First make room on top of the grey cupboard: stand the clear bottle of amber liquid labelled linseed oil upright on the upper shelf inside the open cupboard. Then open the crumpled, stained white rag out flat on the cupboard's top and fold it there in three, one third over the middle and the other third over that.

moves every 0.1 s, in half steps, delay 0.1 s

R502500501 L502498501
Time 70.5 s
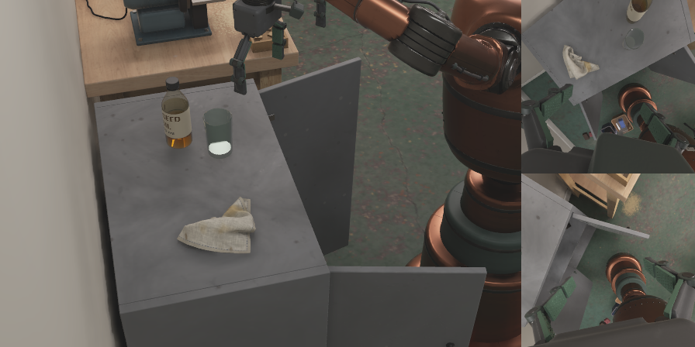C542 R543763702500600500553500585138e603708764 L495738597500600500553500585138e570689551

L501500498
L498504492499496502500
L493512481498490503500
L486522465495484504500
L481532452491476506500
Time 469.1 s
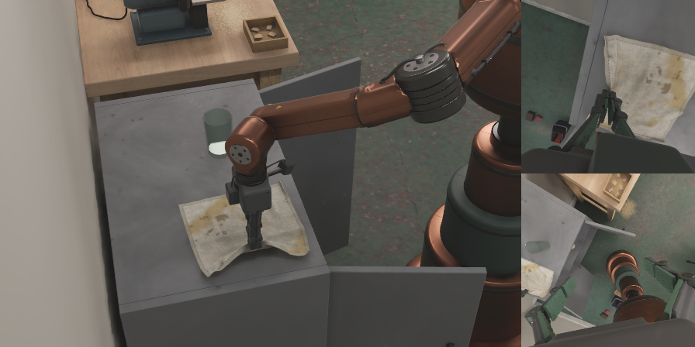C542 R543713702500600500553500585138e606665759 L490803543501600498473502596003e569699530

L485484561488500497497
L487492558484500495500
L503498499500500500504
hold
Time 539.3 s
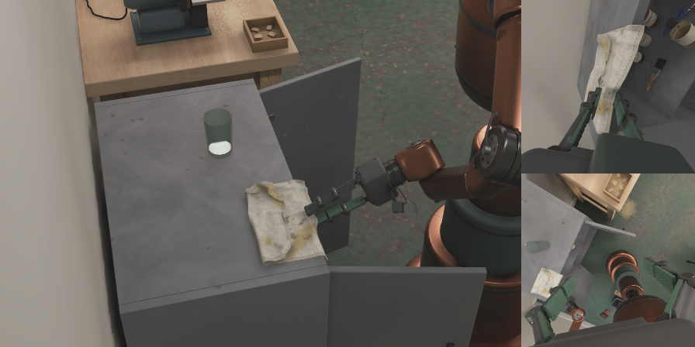C542 R543713702500600500553500585138e606666759 L527815571412543479542590510029e610732521

L494488498501500491496
L490490496502500489500
L490494496502500489500
L494496498
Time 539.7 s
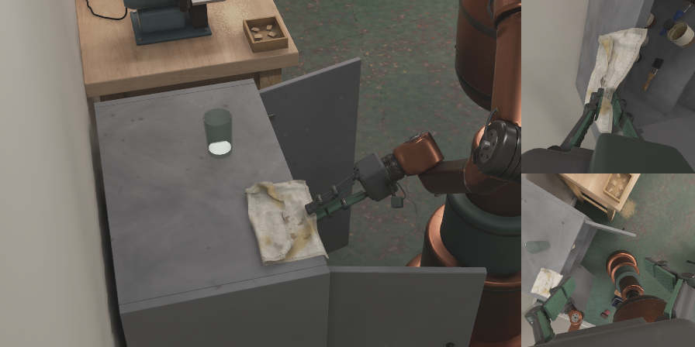C542 R543713702500600500553500585138e606666759 L526813570415548480547588511021e608728519

hold
hold
hold
L499498497500498504503
L500498493499498509500
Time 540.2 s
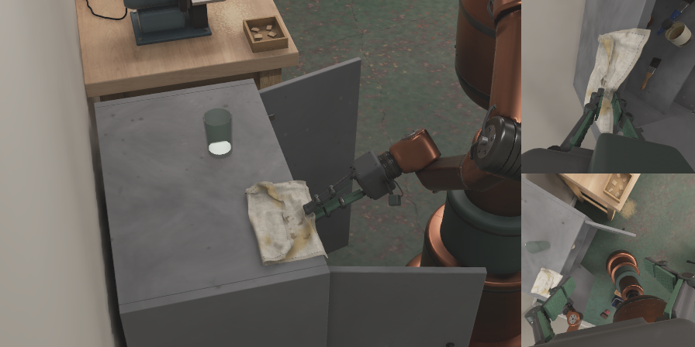C542 R543713702500600500553500585138e606666759 L525813570415549480548587512022e608727519

L501498487497498512500
L505500482496500514500
L505500482496500514500
L505500482497500512500
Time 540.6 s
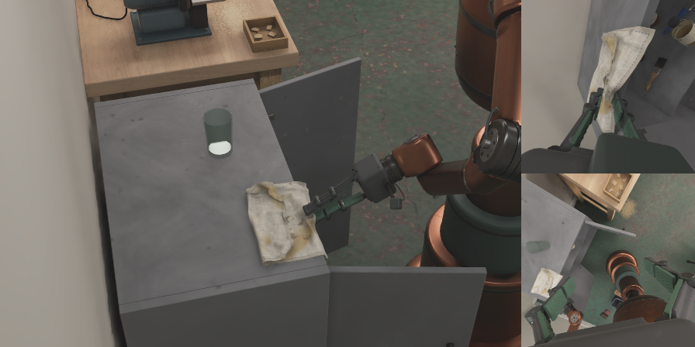C542 R543713702500600500553500585138e606666759 L525813568412543478542590510024e610729519

hold
hold
L500498504
L497498512
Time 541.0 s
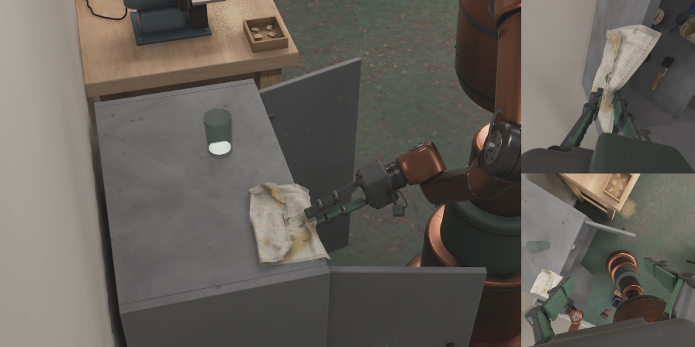C542 R543713702500600500553500585138e606666759 L525813566411539478538592509024e611730520

L494498517
L493498522
L494498520e490512508
L498498518
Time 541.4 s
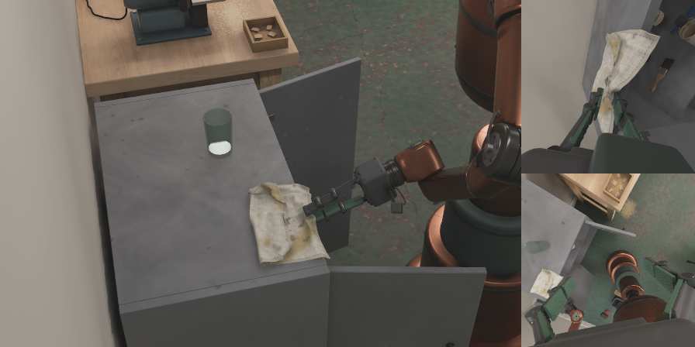C542 R543713702500600500553500585138e606666759 L524812569411539478538592509024e610732521

L498498511
hold
hold
hold
